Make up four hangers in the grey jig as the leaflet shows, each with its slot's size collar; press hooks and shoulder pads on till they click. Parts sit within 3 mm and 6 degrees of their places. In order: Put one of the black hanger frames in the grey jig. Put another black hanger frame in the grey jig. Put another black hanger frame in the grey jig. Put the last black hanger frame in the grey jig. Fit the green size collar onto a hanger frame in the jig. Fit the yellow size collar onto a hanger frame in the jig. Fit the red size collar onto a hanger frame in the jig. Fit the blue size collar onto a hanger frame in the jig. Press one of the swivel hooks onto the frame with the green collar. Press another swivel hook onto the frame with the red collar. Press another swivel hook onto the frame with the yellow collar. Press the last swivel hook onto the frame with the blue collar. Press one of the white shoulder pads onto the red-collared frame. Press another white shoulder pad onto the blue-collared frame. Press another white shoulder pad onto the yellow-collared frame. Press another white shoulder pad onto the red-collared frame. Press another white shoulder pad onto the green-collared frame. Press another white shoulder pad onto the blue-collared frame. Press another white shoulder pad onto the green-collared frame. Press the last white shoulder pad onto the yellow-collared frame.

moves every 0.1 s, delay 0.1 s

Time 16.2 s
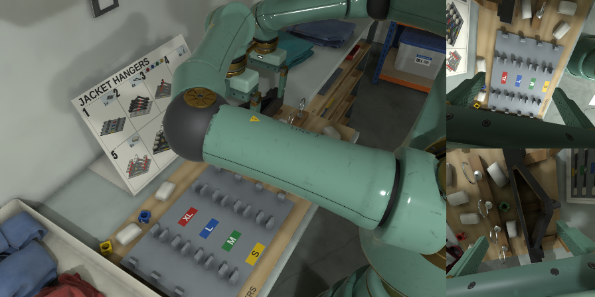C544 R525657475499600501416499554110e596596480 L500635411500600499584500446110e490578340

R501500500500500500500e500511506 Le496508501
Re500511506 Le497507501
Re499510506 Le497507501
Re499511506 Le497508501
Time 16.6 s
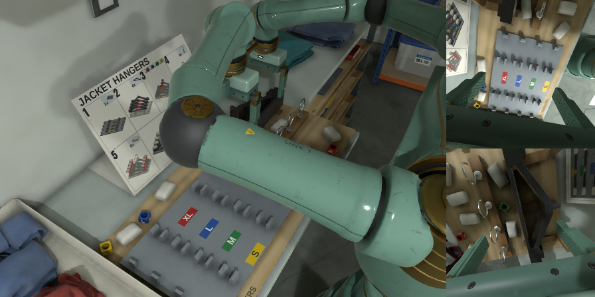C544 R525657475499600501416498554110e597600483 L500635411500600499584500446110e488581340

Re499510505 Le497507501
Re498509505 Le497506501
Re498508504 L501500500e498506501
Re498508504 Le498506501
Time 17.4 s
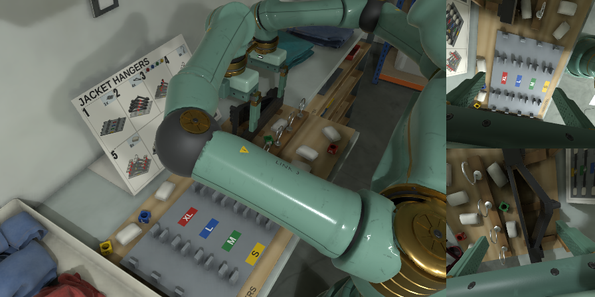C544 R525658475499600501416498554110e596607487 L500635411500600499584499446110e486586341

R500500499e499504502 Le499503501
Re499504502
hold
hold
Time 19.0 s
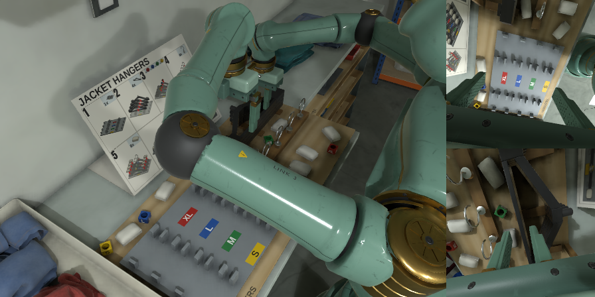C544 R524673475500600501416499554030e595617488 L500635411500600499584499446110e486588341

hold
hold
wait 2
R500507499
R500515499
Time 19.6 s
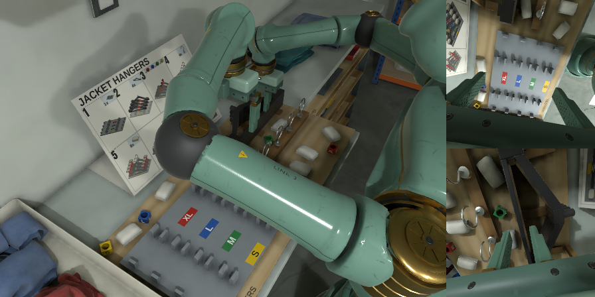C544 R525674475499600501416499554030e596619488 L500635411500600499584499446110e486588341

R501521499
R501521499
R501517499
R501511499
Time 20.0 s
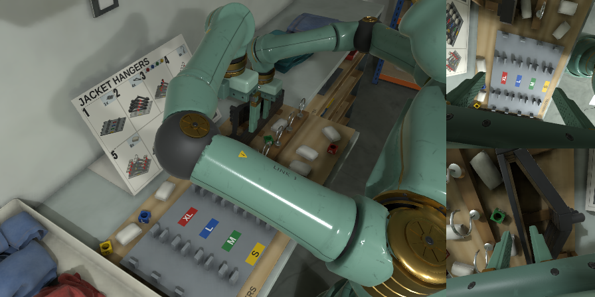C544 R525682475500600501416499554030e596623487 L500635411500600499584499446110e486588341

R501506500
hold
hold
R500499499500500501470
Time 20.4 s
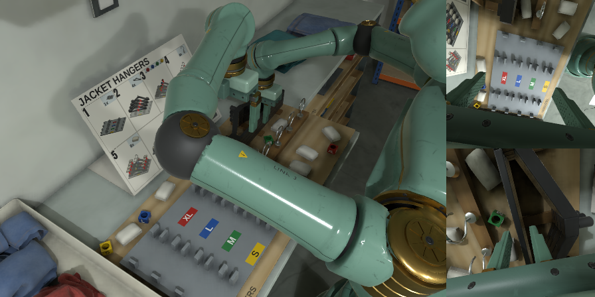C544 R525685475499600501416499554030e596625487 L500635411500600499584499446110e486588341

hold
hold
hold
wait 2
R501491500 L494499506
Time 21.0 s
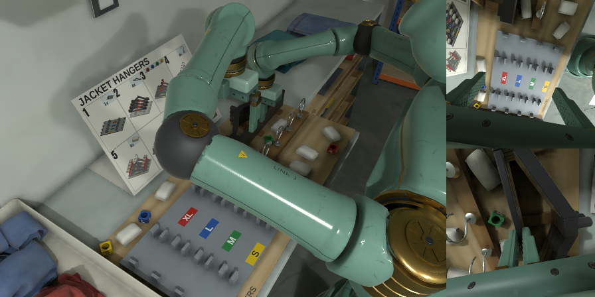C544 R525685474499600501416499554008e596625487 L500635411500600499584499446110e486588341

R500480500 L487497513500500500460
R499464500 L481495518500500500460
R497453499501500501500 L478494520500500500460
R492454492504500505500 L482495517501500501476
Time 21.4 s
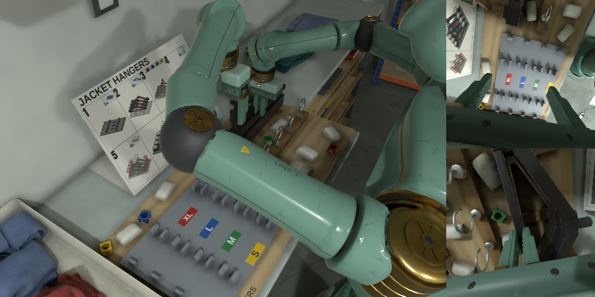C544 R525677475498600501416498554008e596620488 L495634416500600499584499446074e487588345

R487465484508500511500 L488497511501500501500
R481480474512499518500 L494499504
R476492466515499524500
R474500462517500527500 L500499500
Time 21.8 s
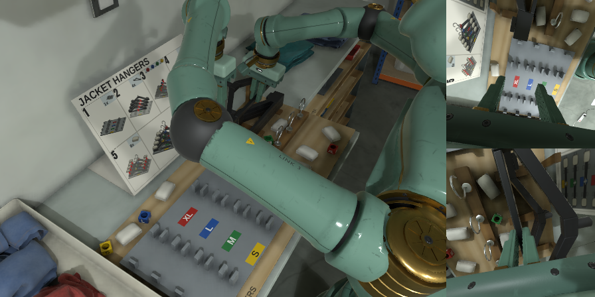C544 R519662468483598512417479552008e595614488 L489633421500600499584499446050e490589350

R473502461518500528500
R473501461518499529500
R473500461518499529500
R474499461518499529500
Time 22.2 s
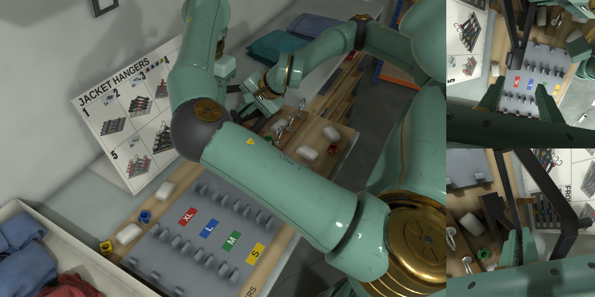C544 R509663454451580533432441543008e588621484 L489633422500600499584499446050e490589350

R475499461518499529500
R476499460518500528500
R478498460517500528500
R482498464516499525500e474526463
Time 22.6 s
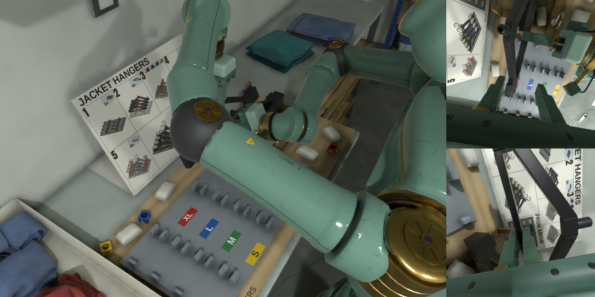C544 R497663436422537551469407520008e573635472 L489633422500600499584500446050e490589350

R486498470513499520500e479518468
R490499479509500513500e486512476
R494500487506500508500
R498500493
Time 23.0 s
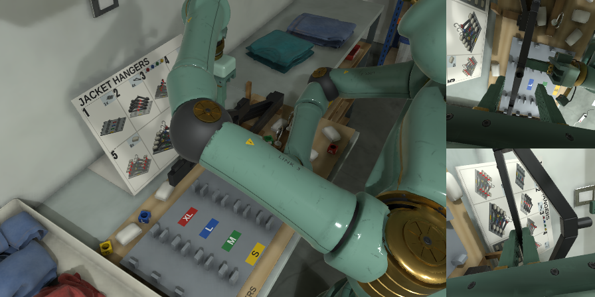C544 R490662423416503554498400501008e565644458 L489633421500600499584500446050e490589350

hold
R501499500500500500500
hold
hold
hold
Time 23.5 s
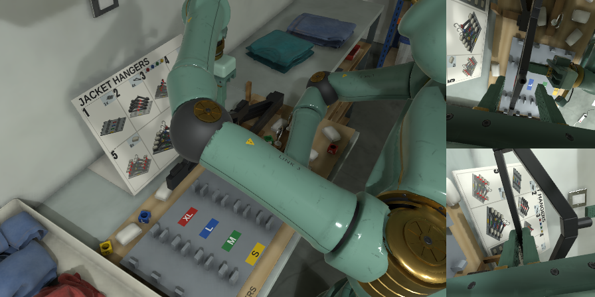C544 R489662421416499554501400499008e564644456 L489633422500600499584500446050e490589350

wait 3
L501507499
L502516499
L502523498
L502526498501499500500
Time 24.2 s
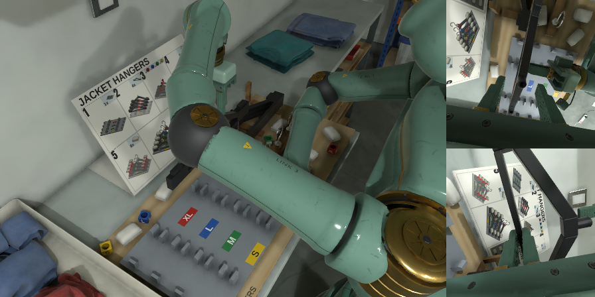C544 R489662421416499554501400499008e564644456 L489638421500600499584500446050e489591350

L501522498
L501515499
L501507499
hold
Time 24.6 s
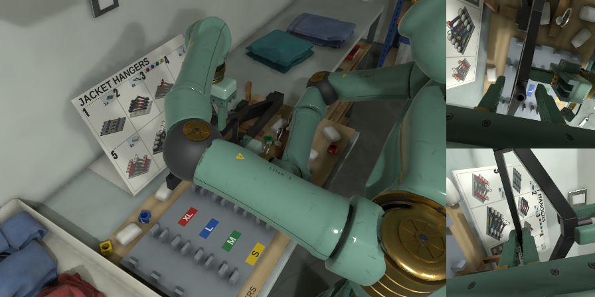C544 R489662421416499554501400499008e564644456 L489646421500600500585500447050e487597348

hold
L501499500500500500460
L501499500500500500460
L501499500500500500460
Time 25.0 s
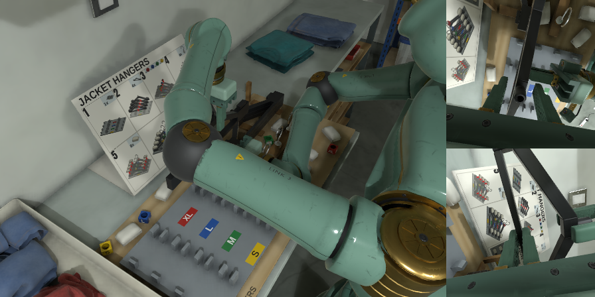C544 R489662421416499554501400499008e564644456 L489646421500600500585500447027e487597348

L501499500500500500485
hold
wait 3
R500500500500500500522
hold
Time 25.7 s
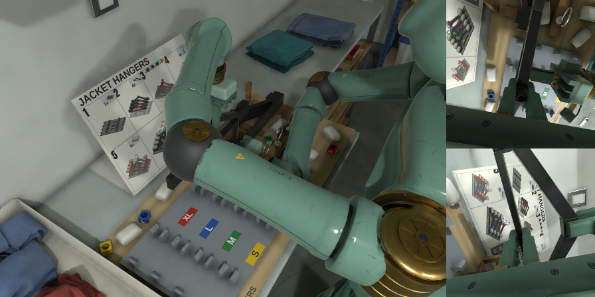C544 R489662421416499554501400499008e564644456 L489646421500600500585500447015e487597348

hold
hold
R504499497 L500500499
R511499493
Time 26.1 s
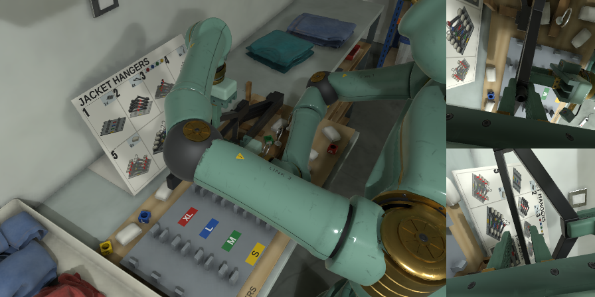C544 R489662421416499554501400499030e564644456 L490646421500600500585500447015e487597348

R519500490 L497499496
R526501488499500499500 L492499490
R526502497496500494500e513512506 L483500478501500499500
R523503514492500487500e516501519 L472501464502500499500
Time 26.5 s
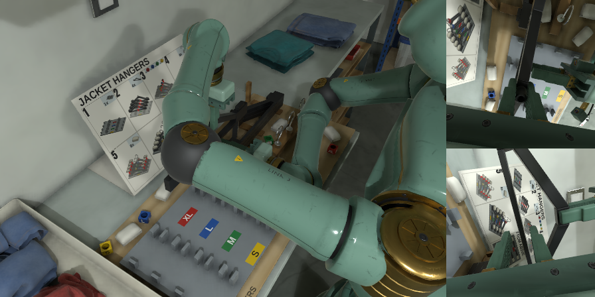C544 R497663417416500554500400500030e567650456 L488646419500600500585500447015e486597346

R520503530488501480500e523490532 L466505456502501498500
R521503542485501475500e530480541 L464511455
R523504548483500473500e535470546 L471521463500500499500
R525504549482500472500e539464545 L483534475
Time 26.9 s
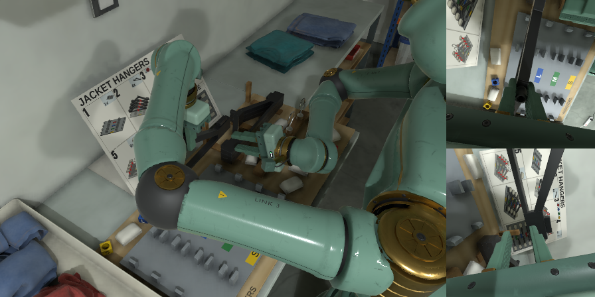C544 R506664428420531552473405516030e577647468 L474649402502600503584500446015e479602328

R526503549482501472500e541461539 L493541487500500500500
R527502548482501472500 L498541495
R527501547482501472500 L500533498
R527500546481500472500 L500522499
